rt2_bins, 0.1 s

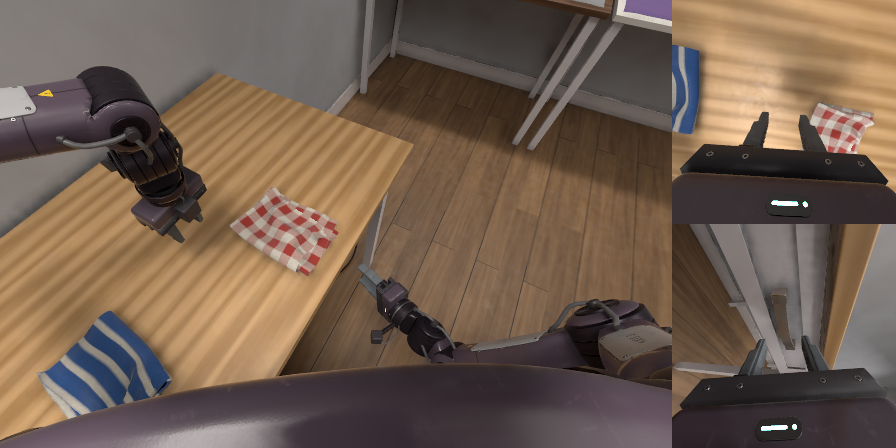R 436 -110 732, 83 51 -22, 19 11 98, 49. L 475 249 963, 8 13 -99, 84 -54 0, 43. Base. Head -6 57. Camera 125 -6 1477, 54 -5 -84, -10 -100 0

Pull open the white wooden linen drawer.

0 128 128 128 128 128 128 140 128 128 128 128 128 128 155 128 128 128 128 128
